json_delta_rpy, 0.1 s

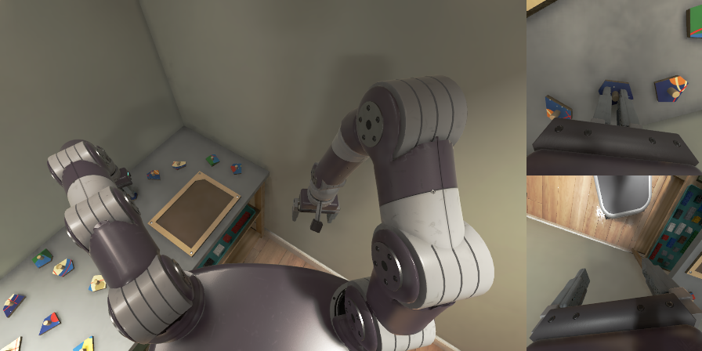R 328 -123 923, 0 0 -100, 0 100 0, 94. L 443 552 785, 0 -1 -100, -47 88 0, 15. Base. Camera 14 6 1596, 56 3 -83, 6 -100 0

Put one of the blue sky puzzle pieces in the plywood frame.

{"left": {"grip": 0.00}}
